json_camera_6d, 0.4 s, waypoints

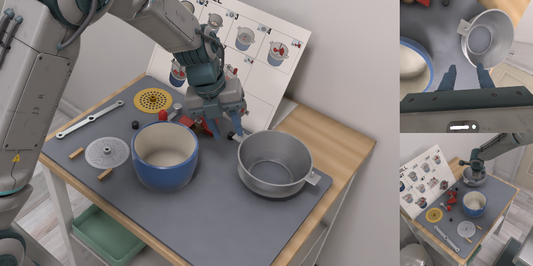R 60 -5 984, 31 71 64, 94 -14 -31, 40. Base. Camera 857, 5 -71 -71
{"arm": {"position": [0.060, -0.005, 0.984], "rotation": [0.129, -0.694, 0.708, 0.941, -0.139, -0.308], "gripper": 0.040}, "base": [0.000, 0.000, 0.000]}

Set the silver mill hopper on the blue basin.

{"arm": {"position": [0.081, 0.028, 1.034], "rotation": [0.086, -0.701, 0.708, 0.934, -0.191, -0.302], "gripper": 0.040}, "base": [0.000, 0.000, 0.000]}
